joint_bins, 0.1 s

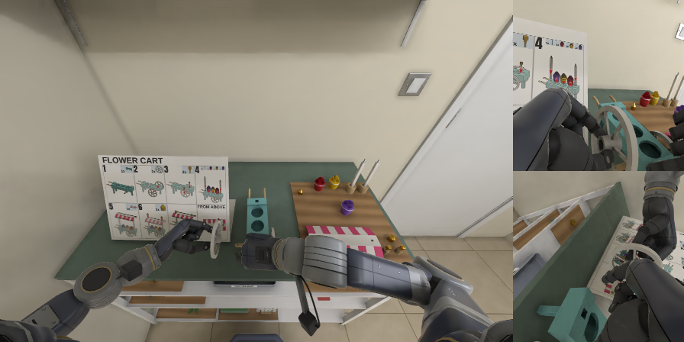R joints 42 50 -93 135 35 -76 -17, 334 -6 116, 52 -4 -85, 0 100 -5, 72, tips 15 -12 123, 15 106 124, 7 43 74, -10 40 66, -21 39 60. L joints 107 66 -125 126 126 -14 -26, 368 126 140, 15 -82 -55, -95 3 -32, 7, tips 16 -31 124, 16 -60 125, 7 -45 63, -10 -43 56, -22 -42 51. Torso joints 540. Base. Head 0 41. Camera 116 1 609, 75 0 -66, 0 -100 0

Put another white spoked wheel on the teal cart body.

127 126 126 127 125 129 129 190 128 128 128 128 128 128 128 128 128 128 128 128 128 128 128 127 129 125 126 151 128 105 0 128 128 128 128 128 128 128 128 128 128 128 128 128 128 128 128 128 128 128 128 128
